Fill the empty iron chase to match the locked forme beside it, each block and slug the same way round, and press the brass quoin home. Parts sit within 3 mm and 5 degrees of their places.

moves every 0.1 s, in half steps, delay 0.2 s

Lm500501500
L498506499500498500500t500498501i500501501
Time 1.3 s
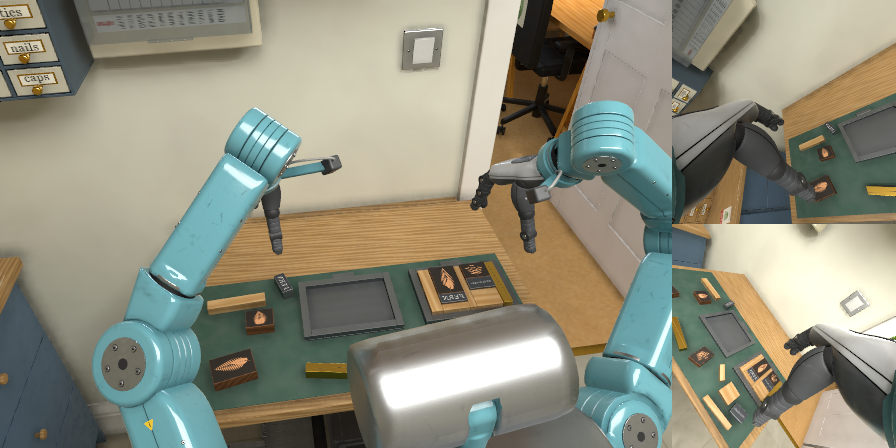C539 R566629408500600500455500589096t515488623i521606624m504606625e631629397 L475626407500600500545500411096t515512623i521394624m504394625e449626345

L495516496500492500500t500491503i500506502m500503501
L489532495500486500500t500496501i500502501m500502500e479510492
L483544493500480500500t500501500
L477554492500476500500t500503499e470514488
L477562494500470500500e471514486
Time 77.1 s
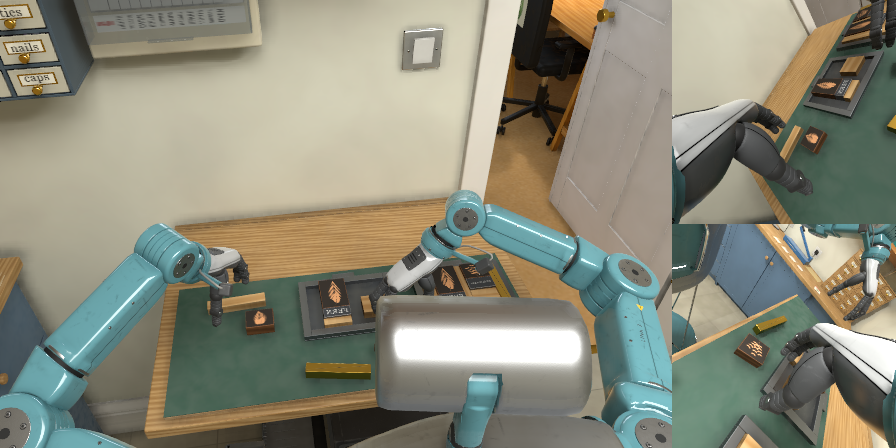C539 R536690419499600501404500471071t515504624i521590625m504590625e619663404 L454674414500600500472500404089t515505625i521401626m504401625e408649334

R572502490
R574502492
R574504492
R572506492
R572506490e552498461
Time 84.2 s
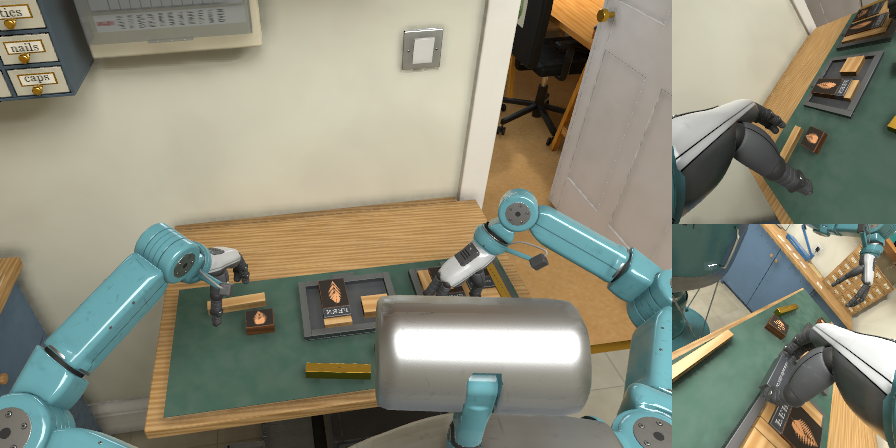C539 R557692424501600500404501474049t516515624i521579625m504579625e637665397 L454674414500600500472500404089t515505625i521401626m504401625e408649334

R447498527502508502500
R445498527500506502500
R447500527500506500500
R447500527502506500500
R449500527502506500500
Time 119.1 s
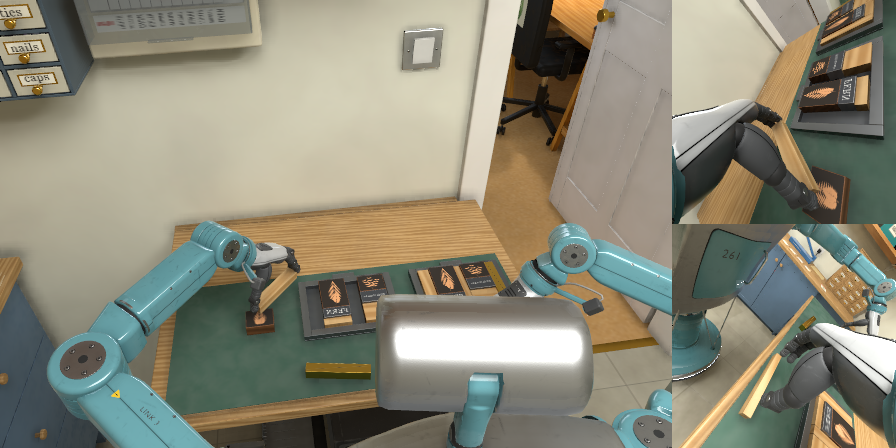C539 R573694401501600500403501478064t515507624i521586625m504586626e657665379 L471695441502600503446503416096t515519619i521389622m504389623e419652358

L520498495500478500500
L518500495500478500500e506482504
L518500495500478500500
L520500495500478500500
L520500493500478500500
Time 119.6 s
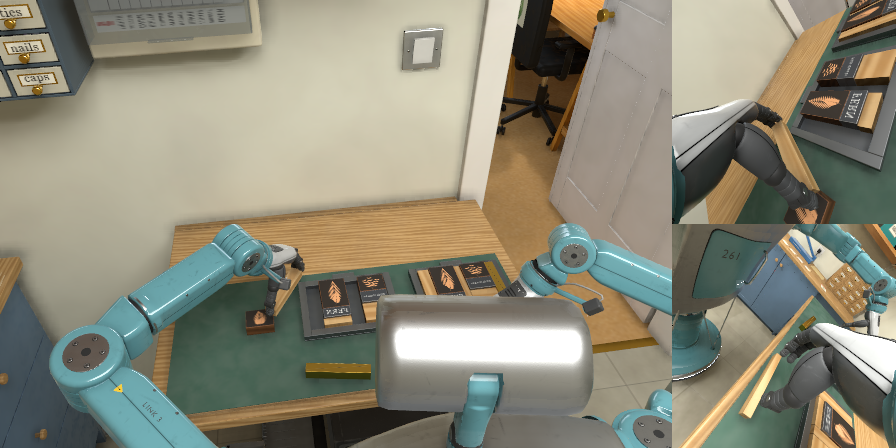C539 R573694401501600500403501478064t515507624i521586625m504586626e657665380 L476695439501600503464503407096t515519619i521389622m504389623e421648359

L520500493500478500500
L520500495500478500500
L520500495500478500500
L522500493500478500500
L522500493500478500500
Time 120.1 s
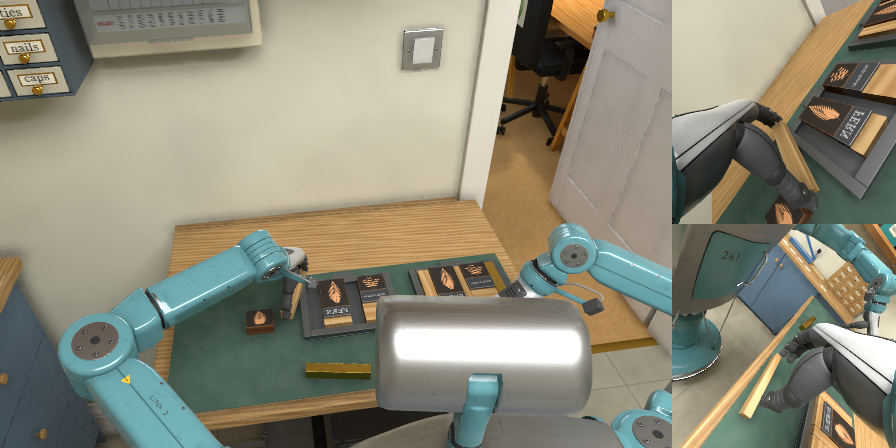C539 R573694401501600500403501478064t515507624i521586625m504586626e657665380 L481695438501600503484503401096t515519619i521389622m504389623e423646362

L522500495500480500500
L524500495498480498500
L526504495498480498500
L522510497500482496500
L518516497500486494500
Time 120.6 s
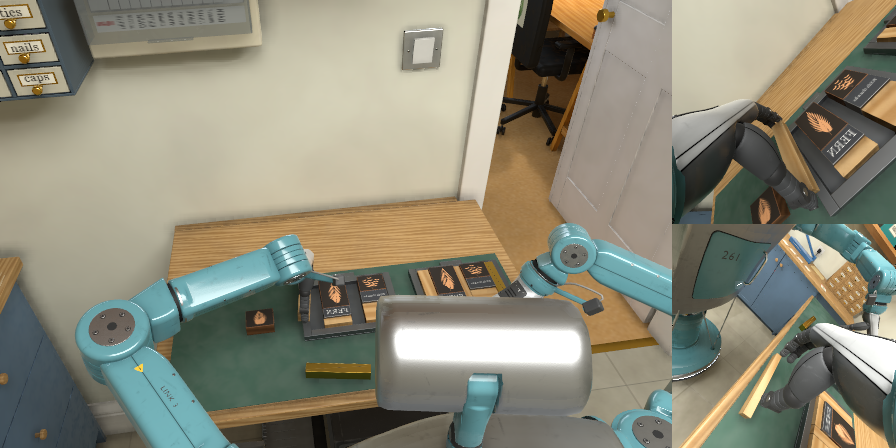C539 R573694401501600500403501478064t515507624i521586625m504586626e657665380 L486695436501600503504503400096t515519619i521389622m504389623e428644366

L512516499e508500508
L504514500
L500508500
hold
Lt498493501i499511503m501505501
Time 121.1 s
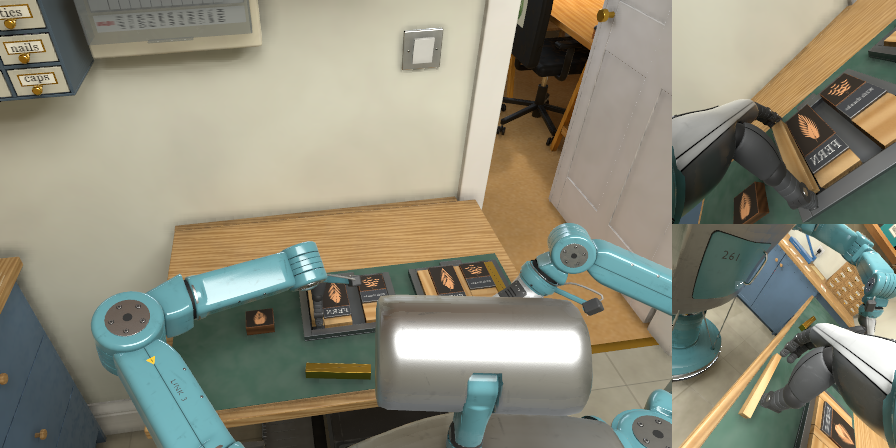C539 R573694401501600500403501478064t515507624i521586625m504586626e657665380 L491699436503600503514502401096t515519619i521389622m504389623e431644369

hold
L500500500500498500500
L500500502t499489503i499514504m501507501
L500502502500498500500t499485504i499517505m501509501
L500502502500498500500t500483505i499518506m500510502
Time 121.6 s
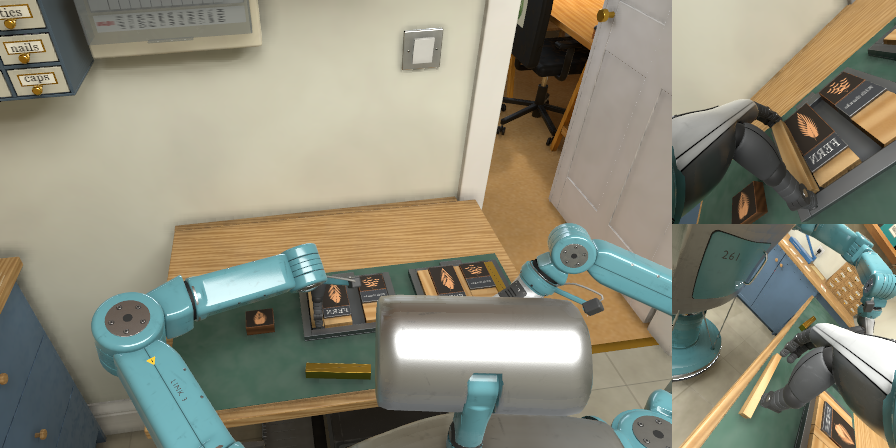C539 R573694401501600500403501478064t515507624i521586625m504586626e657665380 L491699436503600503514502401096t515519619i521389621m505389623e431644369

L498502502m500509502
L498504502t500484504i499517505
L500504500t500486503i499515504m501507501
L500504500t499489503i499513504m501506501
L500504500t499491502i499512504
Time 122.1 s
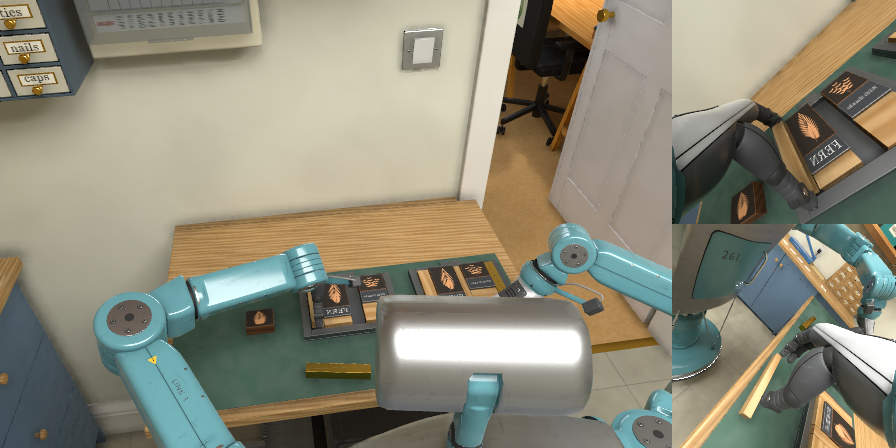C539 R573694401501600500403501478064t515507624i521586625m504586626e657665380 L490700436503600503515502401096t515519619i521389622m504390623e432645369

L500504500t499493502i499512504m500506501
L500504500i499511504
L500504500t499494501
L500504500
L500506500t499494501m500505501
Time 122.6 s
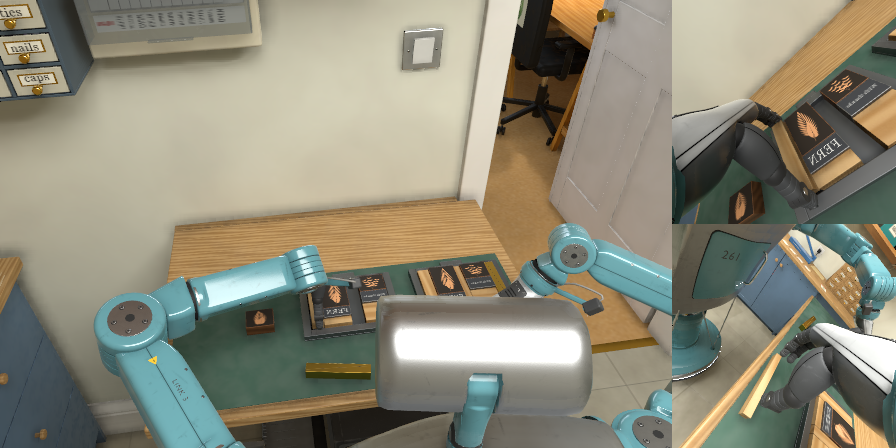C539 R573694401501600500403501478064t515507624i521586625m504586626e657665380 L490701436503600503515502401096t516519620i521388622m505389623e431645369

L500500500t498493502m500506501
Li500512504
hold
Li500511504
Lt499492502
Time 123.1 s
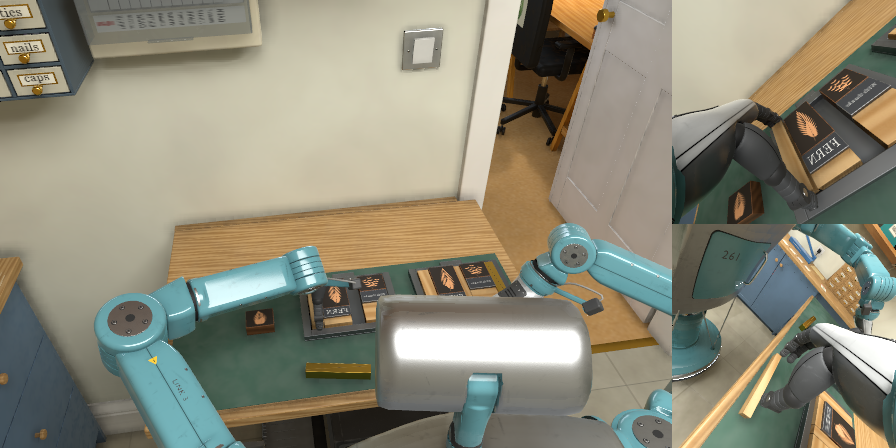C539 R573694401501600500403501478064t515507624i521586625m504586626e657665380 L490701436503600503515502401096t515519619i521389622m504389623e431645370

hold
hold
Lt499494501
L500500498
hold
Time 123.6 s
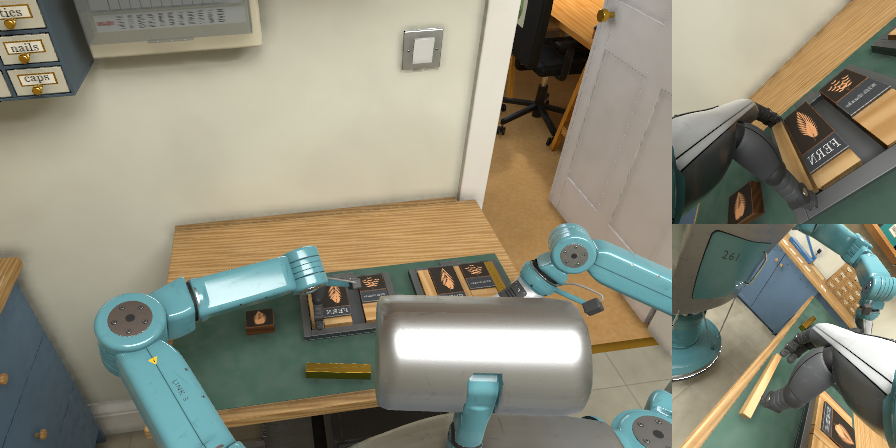C539 R573694401501600500403501478064t515507624i521586625m504586626e657665380 L490701436503600503515502401096t515519619i521389622m504389623e431645370

L500502498t500492502
L500504500t500490503i499513504m501507501
hold
L500504500
L500504500m500507501
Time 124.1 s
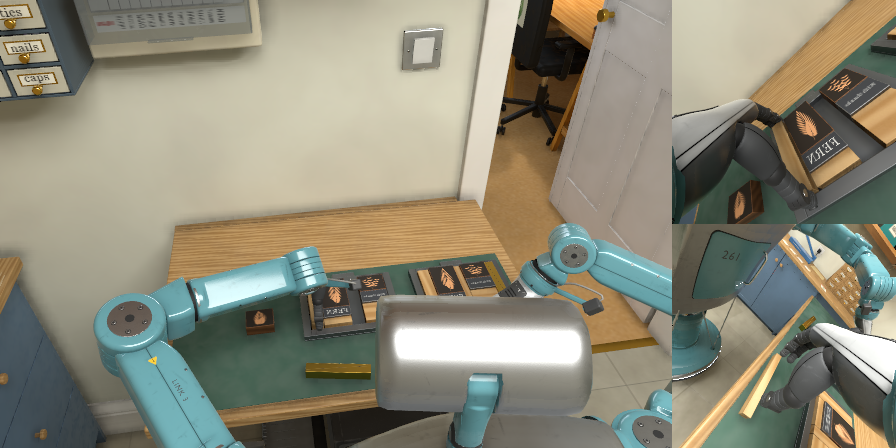C539 R573694401501600500403501478064t515507624i521586625m504586626e657665380 L490701436503600503515502401096t515519619i521389622m504389623e431645369

L500504500i499512504
L500504500
Lt499492502
L500502500t499493502
Li499512504
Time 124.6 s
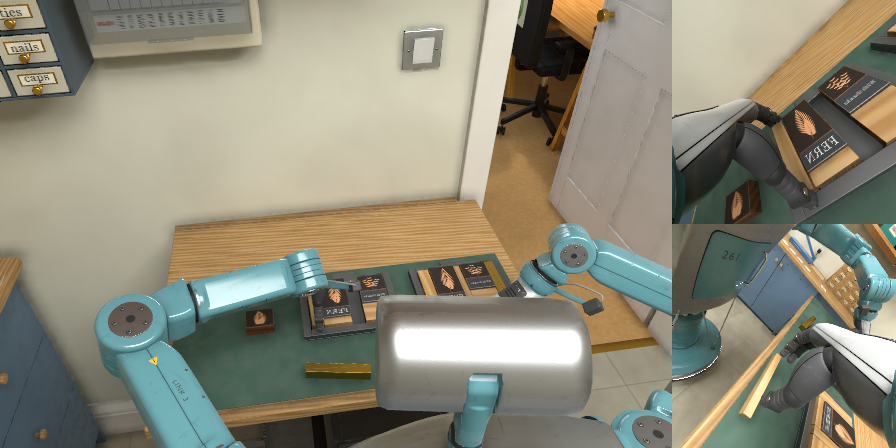C539 R573694401501600500403501478064t515507624i521586625m504586626e657665380 L490702436503600503515502401096t516518620i521388622m504389623e431646370

Lm500506502
Lt498493502i500511504
Lt498494501
L500500500i500510503m501506501
hold
hold
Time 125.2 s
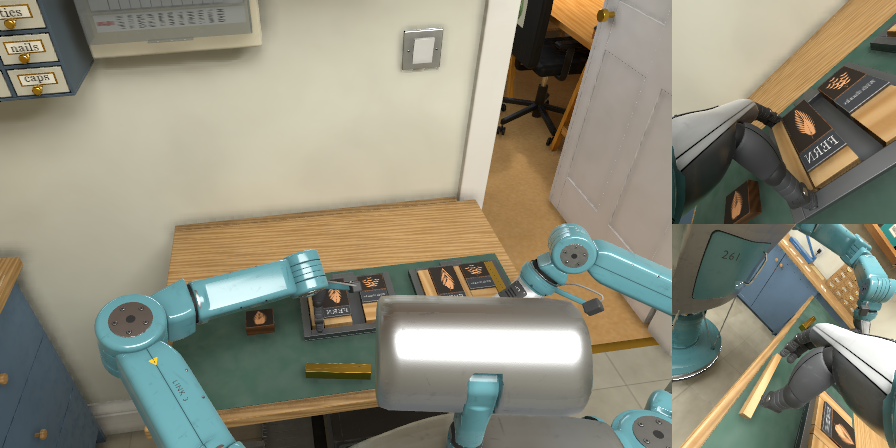C539 R573694401501600500403501478064t515507624i521586625m504586626e657665380 L490702436503600503515502401096t515519619i521389622m504389623e431646370

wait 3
Lt497496501i499505502m500503501
Lt500499500i500501500m500501500
Lt500501499i500499499m500499499
Lt501502499i500499499m500499499
Lt501502499i500498499m500498499
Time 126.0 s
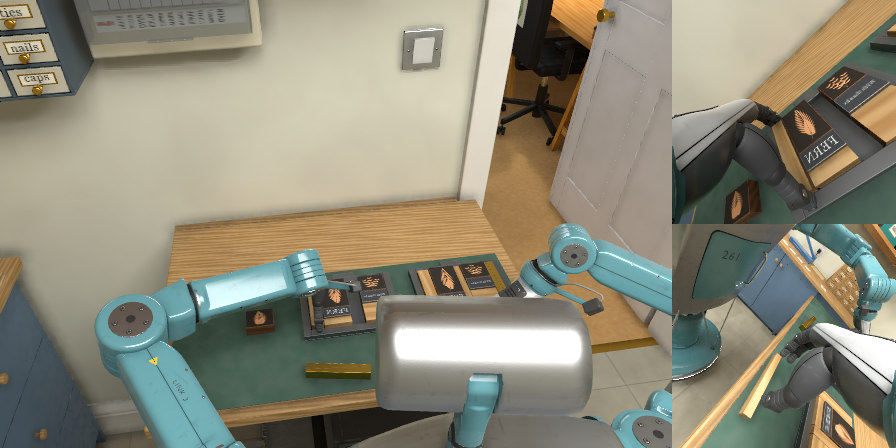C539 R573694401501600500403501478064t515507624i521586625m504586626e657665380 L490702436503600503515502401096t514519619i521388621m505388623e431646370

Lt500503499i500497499m500497498
Lt501505497i500494495m500494495
Lt497503498i500496496m500495496
Lt499501499
Lt500499500
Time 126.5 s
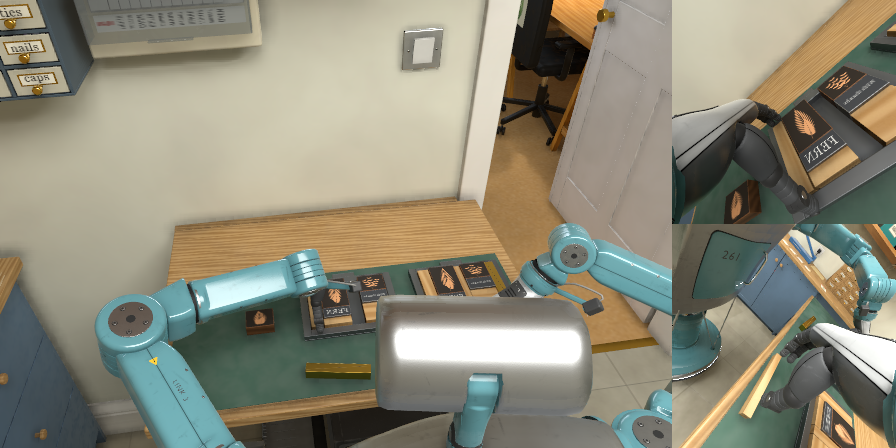C539 R573694401501600500403501478064t515507624i521586625m504586626e657665380 L490702436503600503515502401096t515525616i521383618m505383619e431646370

Lt501500500
Li500500501
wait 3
L500490500
L500478498
L498466498
L498462498500502500500
